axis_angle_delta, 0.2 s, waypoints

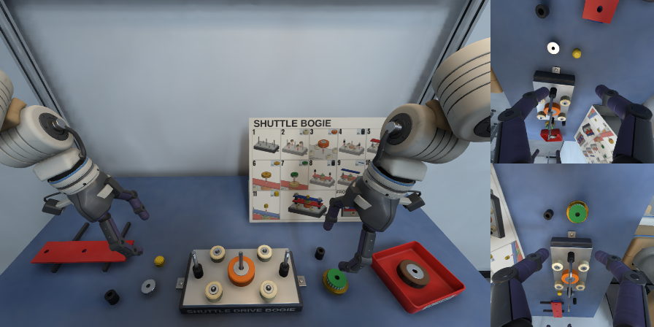R 346 -174 151, 0 21 -98, -100 -1 0, 66, tips 0 -42 146, 0 41 146. L 379 209 147, 7 -31 -95, 98 22 0, 67, tips 0 42 146, 0 -42 146. Base. Camera 111 0 507, 81 -1 -59, -1 -100 0

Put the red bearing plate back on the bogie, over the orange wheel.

right position: 0.0 0.0 0.0; thumb: 0.0 0.1 0.0; index: 0.0 0.0 0.0
left position: 0.9 5.1 -1.8; rotation: 0.81 0.12 -0.58 4.3; gripper: 6.8; thumb: 0.0 0.0 0.0; index: 0.0 0.0 0.0
base: 0.0 0.0 0.0
